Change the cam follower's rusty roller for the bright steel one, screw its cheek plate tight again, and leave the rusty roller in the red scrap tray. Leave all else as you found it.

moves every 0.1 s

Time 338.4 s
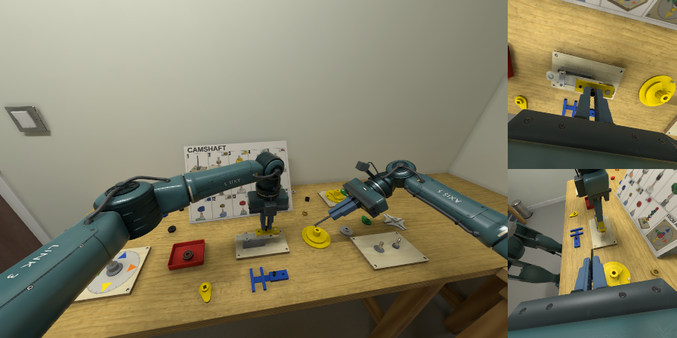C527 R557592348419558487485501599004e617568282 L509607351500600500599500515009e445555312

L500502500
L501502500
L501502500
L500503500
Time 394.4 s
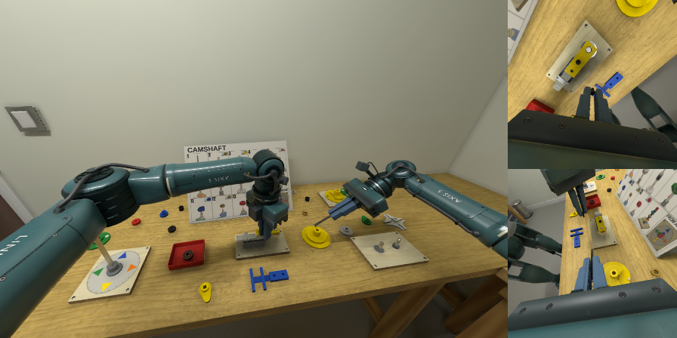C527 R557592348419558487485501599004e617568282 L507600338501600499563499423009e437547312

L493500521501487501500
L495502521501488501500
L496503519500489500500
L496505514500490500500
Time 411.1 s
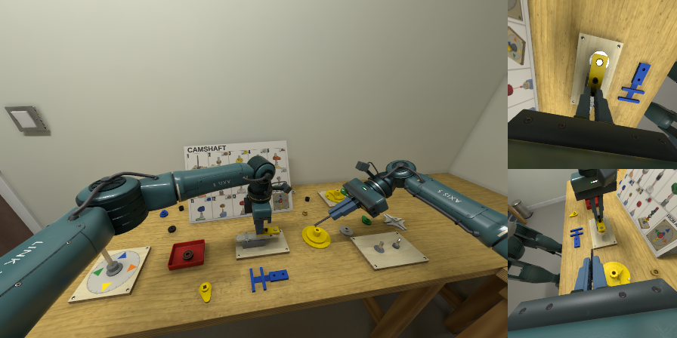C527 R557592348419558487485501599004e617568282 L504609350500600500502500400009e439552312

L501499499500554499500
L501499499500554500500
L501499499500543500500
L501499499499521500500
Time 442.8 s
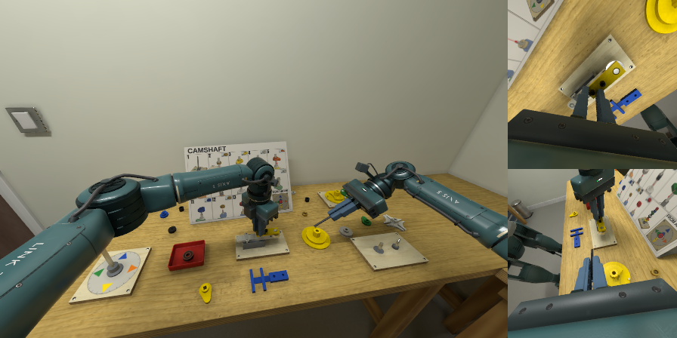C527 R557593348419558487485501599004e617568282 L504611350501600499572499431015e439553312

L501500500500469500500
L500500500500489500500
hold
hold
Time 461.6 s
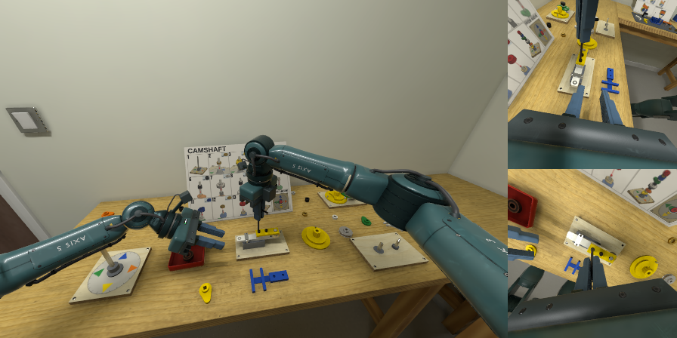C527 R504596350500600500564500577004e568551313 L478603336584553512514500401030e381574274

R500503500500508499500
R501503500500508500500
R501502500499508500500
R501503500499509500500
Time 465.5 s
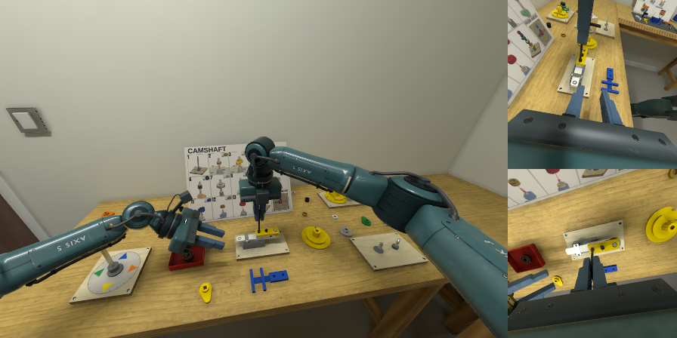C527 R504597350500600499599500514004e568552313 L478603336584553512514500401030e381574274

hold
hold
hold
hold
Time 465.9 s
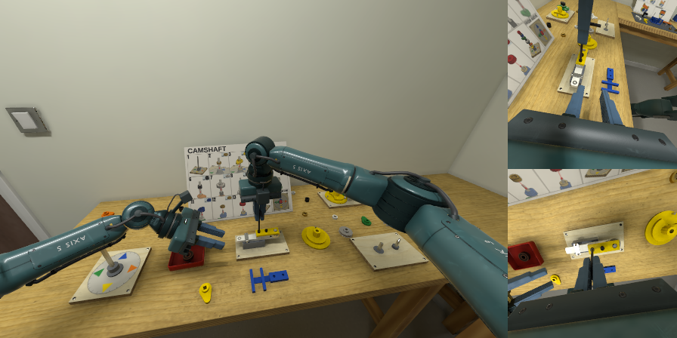C527 R505597350500600499598501521004e568552313 L478603336584553512514500401030e381574274

R500501500500506500500
R500502500500511500500
R500502500500509500500
hold
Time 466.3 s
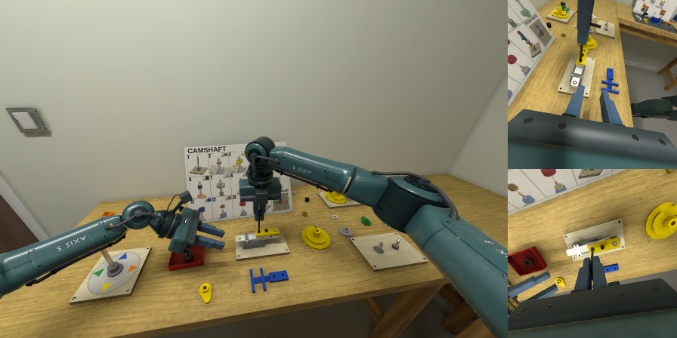C527 R504597350499600499599501511004e568552313 L478603336584553512514500401030e381574274

hold
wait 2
R500502501500505500500
R500502501500508500500
R500502501500506500500
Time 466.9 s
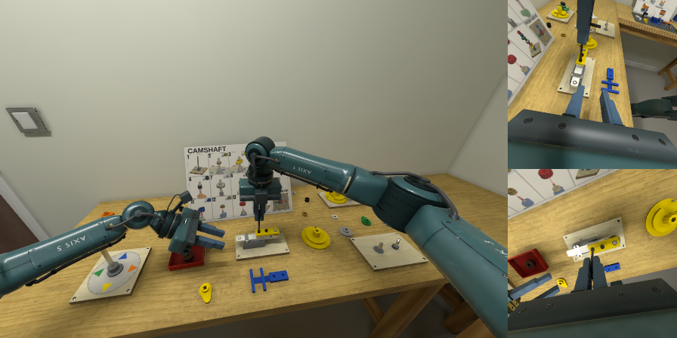C527 R504597350499600499600501506004e568552313 L478603336584553512514500401030e381574274

hold
hold
R500502501500502499500
hold
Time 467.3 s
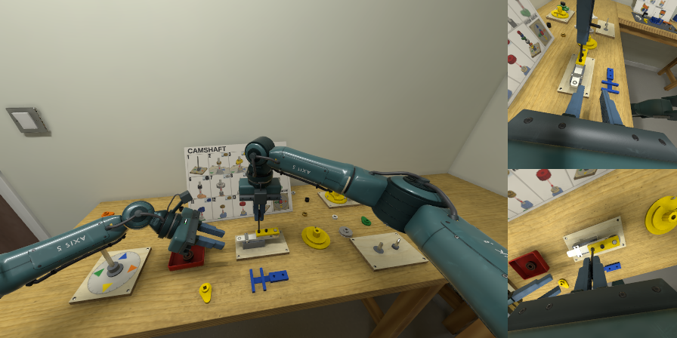C527 R504597350500600499600500504004e568552313 L478603336584553512514500401030e381574274

hold
R500502501500504500500
R500502501500507500500
hold
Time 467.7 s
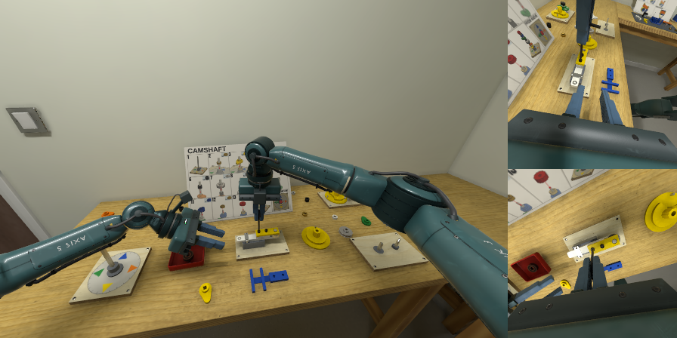C527 R504597350500600499600500500005e568552313 L478603336584553512514500401030e381574274

hold
hold
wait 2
R501501501500505500500
R501501501500507500500
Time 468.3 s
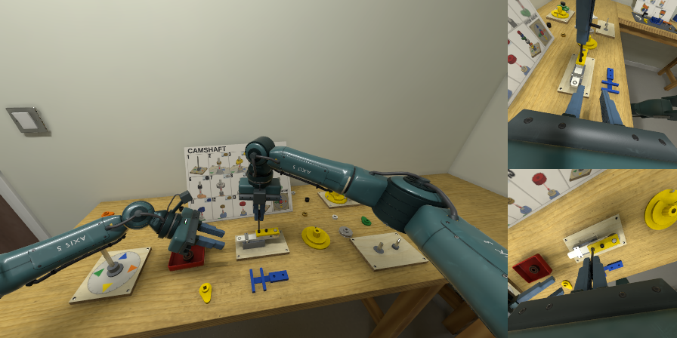C527 R504597350499600499600501496005e568552313 L478603336584553512514500401030e381574274

R500501501500506499500
hold
hold
R500501500501501500500
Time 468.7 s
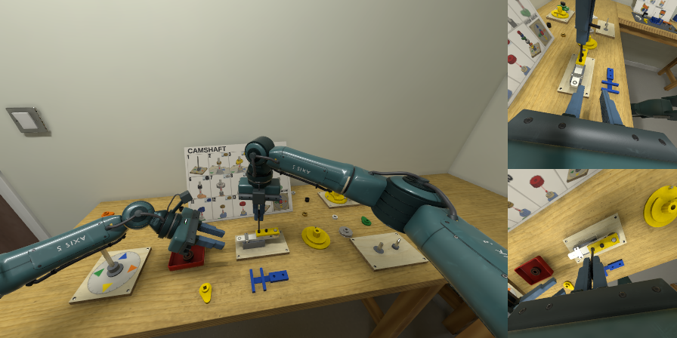C527 R504597350500600499600500494005e568552313 L478603336584553512514500401030e381574274

hold
hold
R500501500500504499500
R500501500500507499500
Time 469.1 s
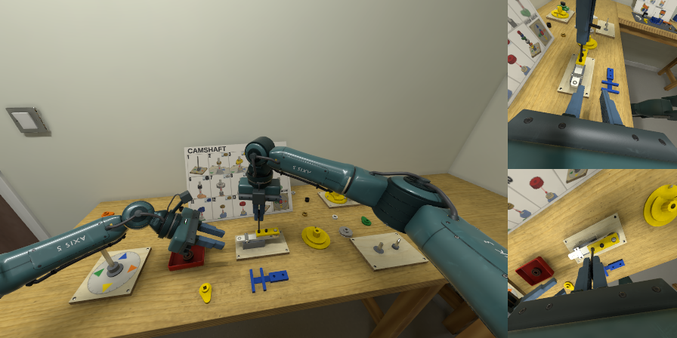C527 R504597350500600499600500491005e568552313 L478603336584553512514500401030e381574274

hold
hold
hold
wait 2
R500501500500505500500
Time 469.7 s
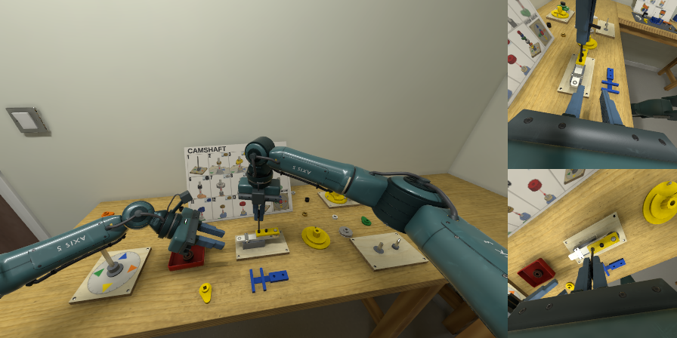C527 R504597350499600499599500488005e568552313 L478603336584553512514500401030e381574274

R500501501500507500500
R500501501500505499500
R500501501500503499500
hold
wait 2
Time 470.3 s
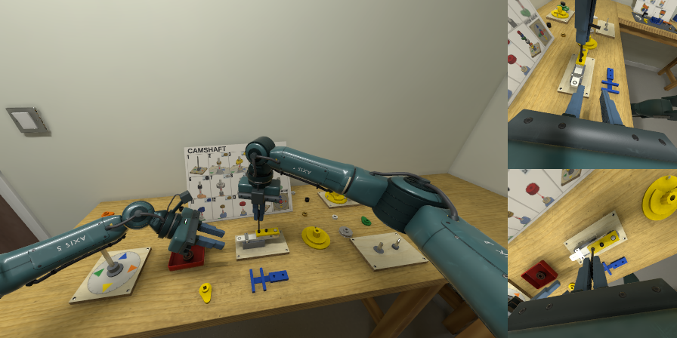C527 R504597350499600499599501484005e568553313 L478603336584553512514500401030e381574274

R500501501500505499500
R501501501500507499500
hold
hold
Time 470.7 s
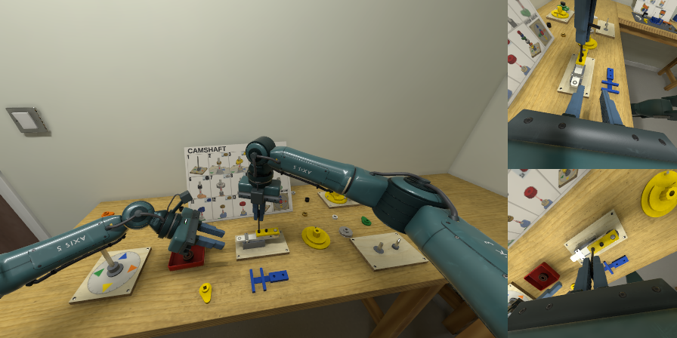C527 R504597350499600499598501479006e568553313 L478603336584553512514500401030e381574274

hold
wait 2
R501501500500505499500
R501502500500508499500
hold
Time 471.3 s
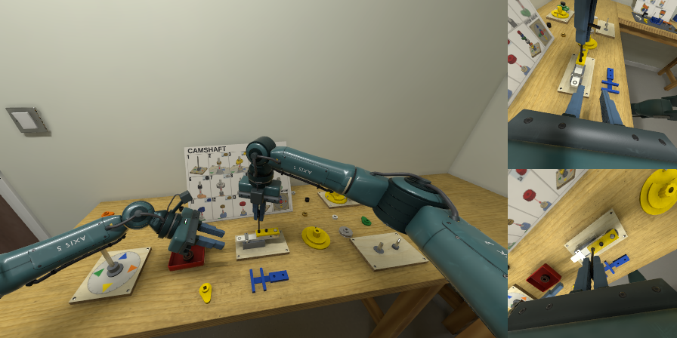C527 R504597350498600499597501474006e569553313 L478603336584553512514500401030e381574274

hold
hold
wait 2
R500502500500492498500
R501502500500484499500
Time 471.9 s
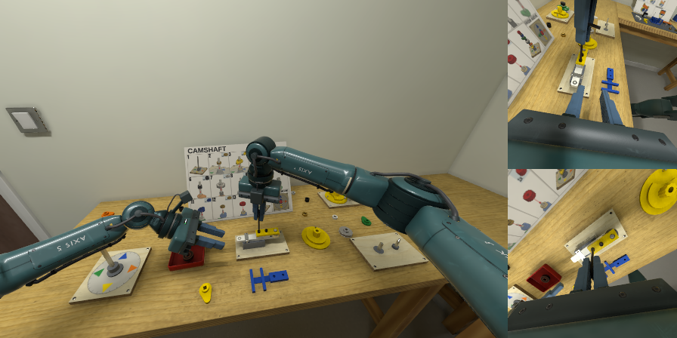C527 R504597350499600499598501479006e568553313 L478603336584553512514500401030e381574274

R500502500500488499500
R500502500
hold
hold
hold
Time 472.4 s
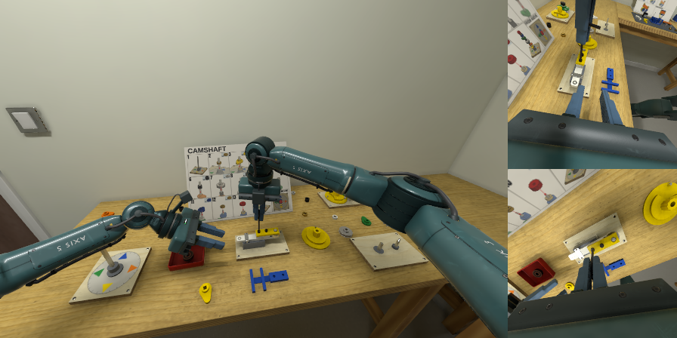C527 R504597350499600499599501490005e568552313 L478603336584553512514500401030e381574274

R501502500500496500500
R501502500500492500500
R500502500500494499500
hold
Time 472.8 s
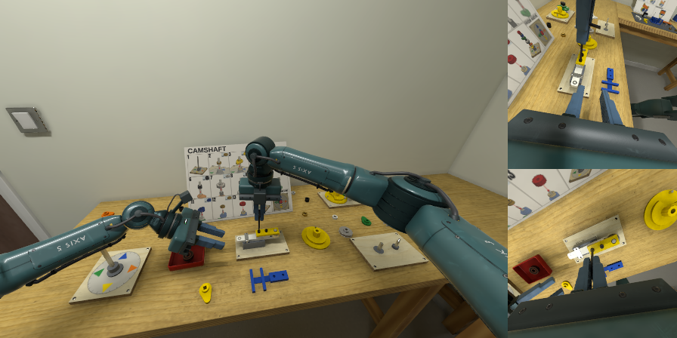C527 R505597350500600499600500497004e568552313 L478603336584553512514500401030e381574274

hold
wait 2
R499501500
R499499500
R499498500
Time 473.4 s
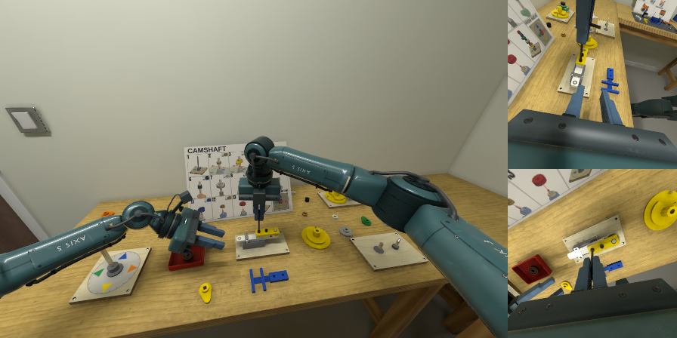C527 R504597350500600499600500497004e568552313 L478603336584553512514500401030e381574274

R500496500
R500495500500498501500
R501493499500496501500
R500492500500492500500
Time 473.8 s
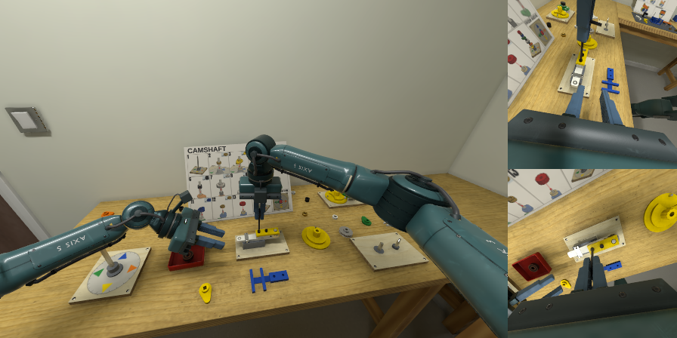C527 R505595350499600499600501502004e568552312 L478603336584553512514500401030e381574274

R500494500500489500500
R500498500500487500500
R502498500500486500500
R502498500500486500500
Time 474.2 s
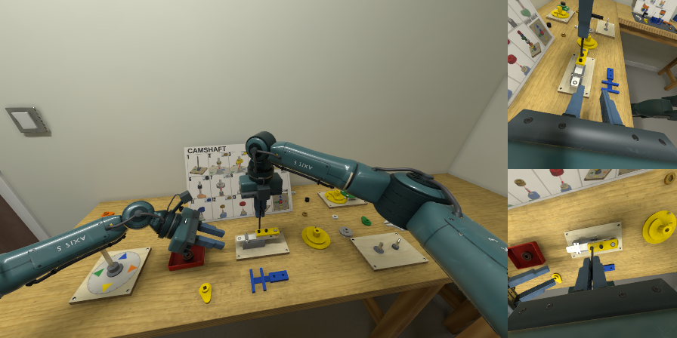C527 R505594350500600499598501522004e568550313 L478603336584553512514500401030e381574274

R501499500500486500500
R501500500500485500500
R502500500500484500500
R502500500500484500500
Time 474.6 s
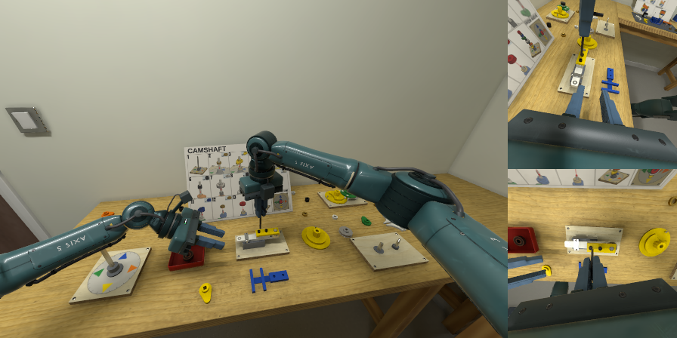C527 R506593350500600499590501545004e569550313 L478603336584553512514500401030e381574274

R501500500500484500500
R501500500500484500500
R501500501500483500500
R502500500500483500500
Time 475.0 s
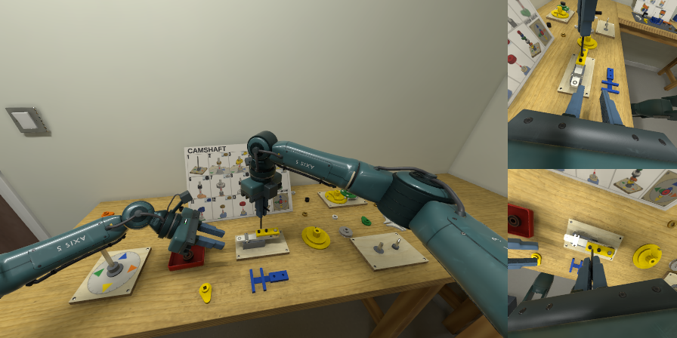C527 R506594350500600499575501566004e569550312 L478603336584553512514500401030e381574274

R502500500500483501500
R502500500500483501500
R501500501500483500500
R501500501500482500500
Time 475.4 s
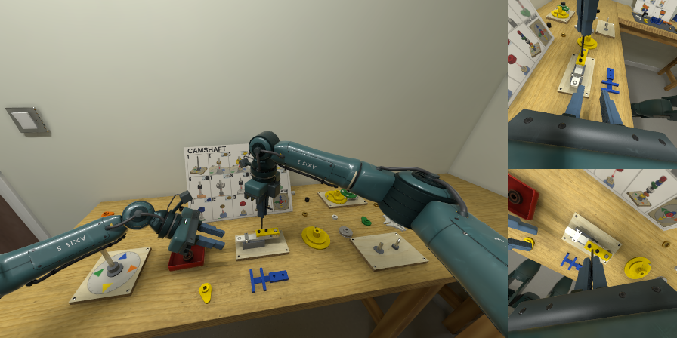C527 R507594351500600499555501584004e570550312 L478603336584553512514500401030e381574274

R502500500500482500500
R502501500500483500500
R501501500500482500500
R501500500500482500500
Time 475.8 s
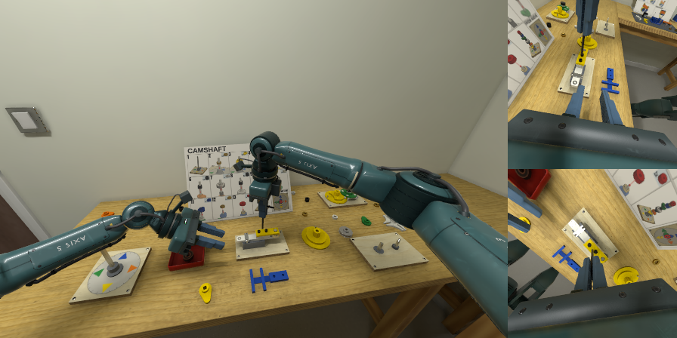C527 R507594351500600499530501596004e571550312 L478603336584553512514500401030e381574274

R502500500500482500500
R501500500500483500500
R501500500500483500500
R501499501500482500500
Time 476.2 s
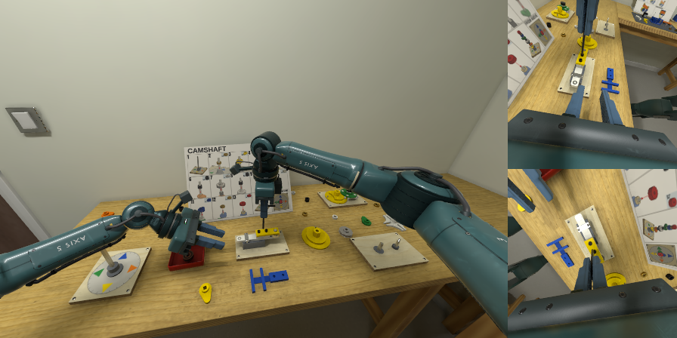C527 R508594351500600499503501600004e571550312 L478603336584553512514500401030e381574274

R501499501500483500500
R501500500500483500500
R502500500500483500500
R502500501500484500500
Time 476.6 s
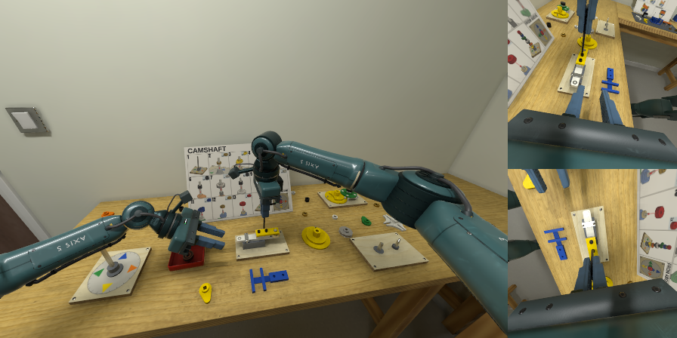C527 R508594351500600499476501597004e572549312 L478603336584553512514500401030e381574274

R502500501500484500500
R502500501500484500500
R502500500500485501500
R502500500500485501500
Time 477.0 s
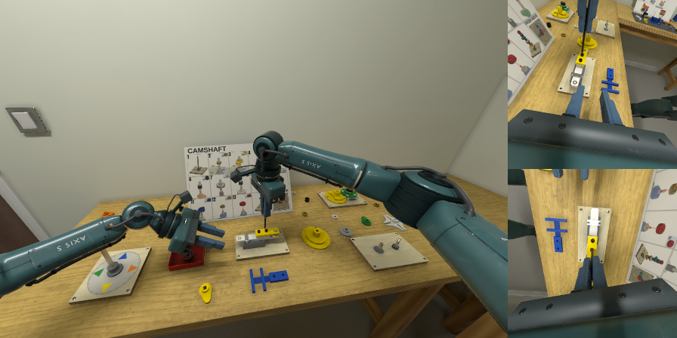C527 R509594351500600499456501590004e572549312 L478603336584553512514500401030e381574274

R501500500500485500500
R500500500500486500500
R500500500500486500500
R501501500500486500500
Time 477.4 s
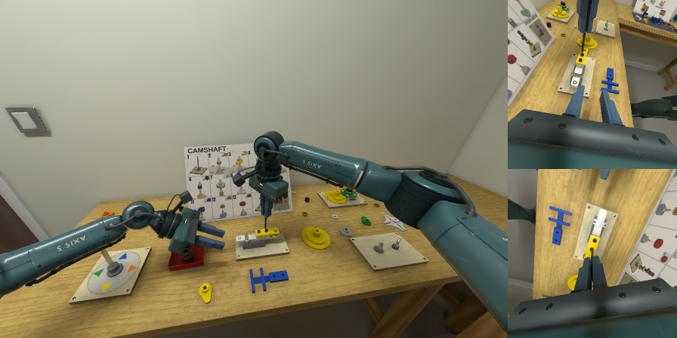C527 R509594351500600499435501576004e573549312 L478603336584553512514500401030e381574274

R502501500500487500500
R501501499500488500500
R500501499500489500500
R500501500500489500500
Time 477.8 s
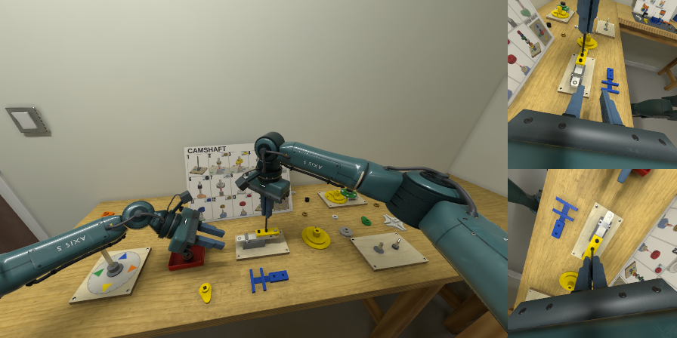C527 R509594351500600499422500563004e573549312 L478603336584553512514500401030e381574274

R501501500500490500500
R501501500500491500500
R500501500500491500500
hold
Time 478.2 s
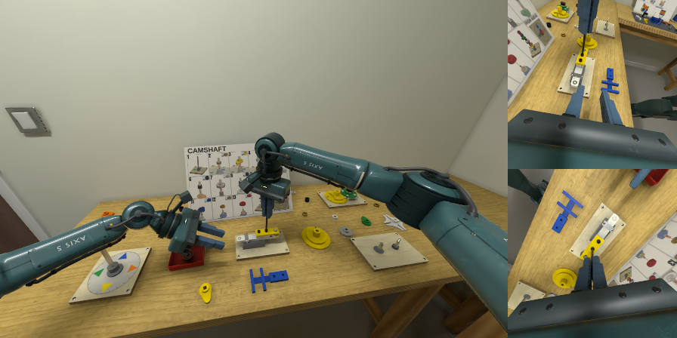C527 R510595351500600499414500551004e573550312 L478603336584553512514500401030e381574274

hold
R500500499500500500500
hold
R500500500
hold
R500501500
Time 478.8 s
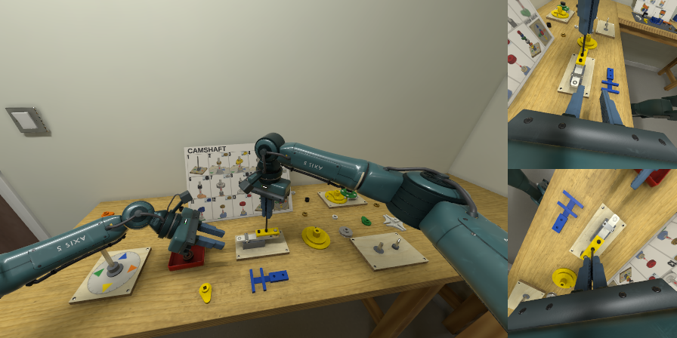C527 R510595351500600499414501551004e573550312 L478603336584553512514500401030e381574274

R500502500
R500502500
R500502500
R500502500
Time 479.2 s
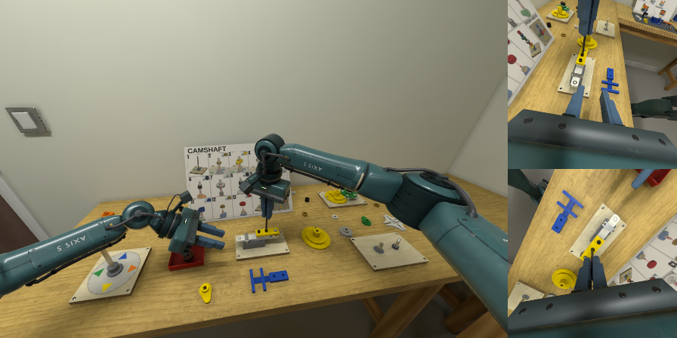C527 R509596351500600499414501551004e573550312 L478603336584553512514500401030e381574274

R500502500
R500502500
hold
R500503500
hold
R500500500
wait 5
R500499500
R500498500501500500500
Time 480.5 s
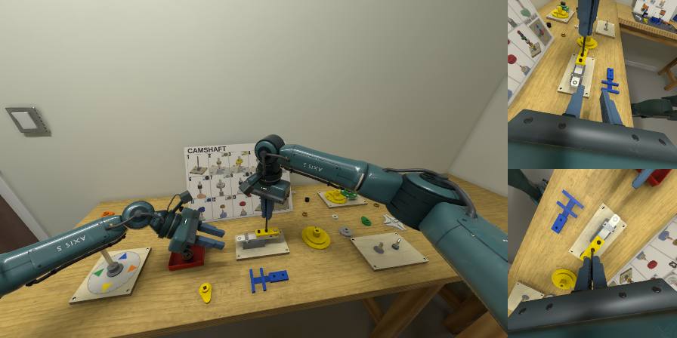C527 R509596351500600499414501551004e573550312 L478603336584553512514500401030e381574274

R500497500
R500497500501500500500
hold
hold
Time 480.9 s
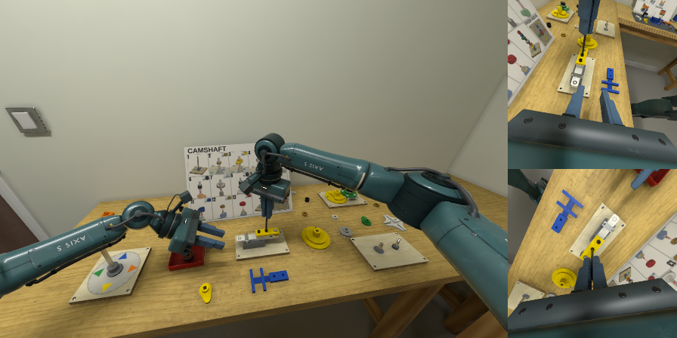C527 R509595351500600501414500551004e574550312 L478603336584553512514500401030e381574274

hold
hold
hold
hold
hold
hold
hold
hold
hold
hold
R500500499
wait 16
R500501501
R500502501
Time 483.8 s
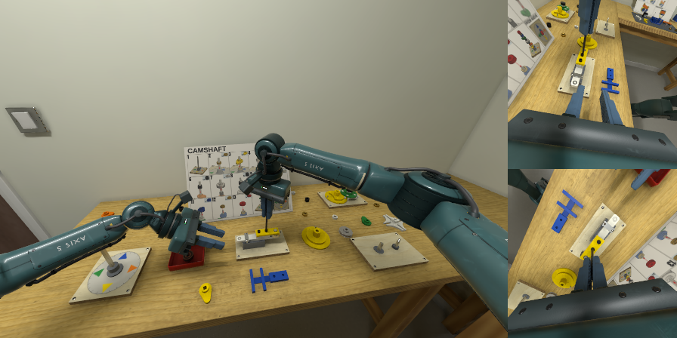C527 R509595351500600501414500551004e574550312 L478603336584553512514500401030e381574274

R500503500
R500503500
R501503500
R501503500
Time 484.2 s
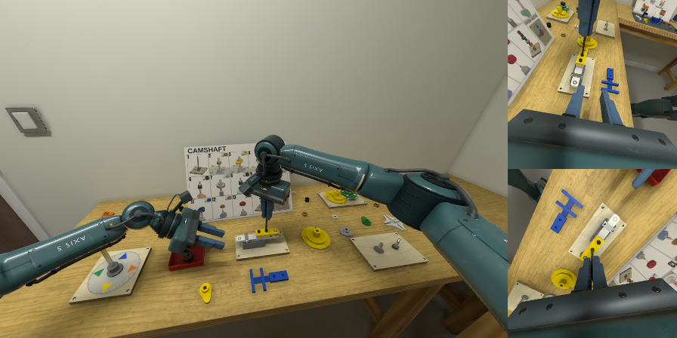C527 R509596351500600501414500551004e574550312 L478603336584553512514500401030e381574274

hold
R500503500500500499500
R500500500500500500500
hold
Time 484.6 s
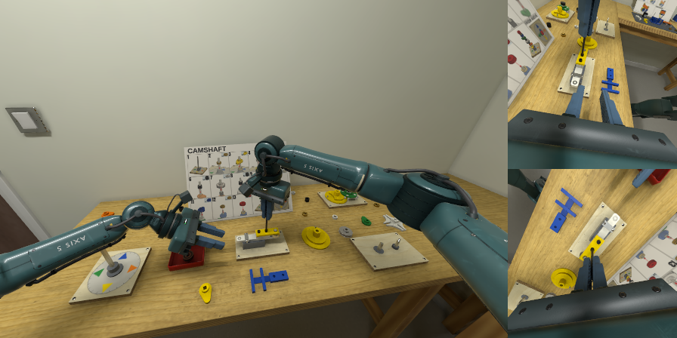C527 R509596351500600501414500551004e574550312 L478603336584553512514500401030e381574274

hold
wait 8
R500501500
R500502500
R500503500
